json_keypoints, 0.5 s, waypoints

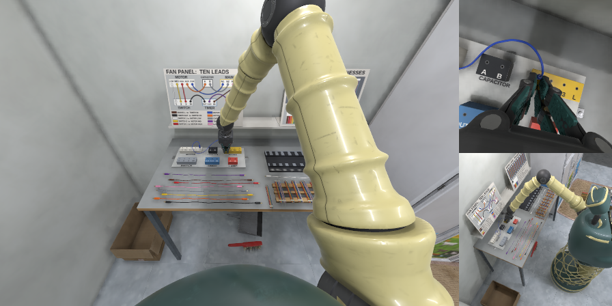R 843 -236 55, 32 -10 -94, -31 -95 0, 8. Base. Head -18 40. Camera 130 -26 638, 73 -24 -64, -31 -95 0
{"arm": {"points": [804.0, -223.8, 168.2, 847.2, -222.8, 55.4, 838.4, -249.7, 55.3]}, "base": [0.0, 0.0, 0.000], "head": [-0.315, 0.699]}

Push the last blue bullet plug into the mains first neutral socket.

{"arm": {"points": [806.4, -224.5, 168.7, 849.8, -215.8, 55.1, 836.4, -257.0, 55.1]}}
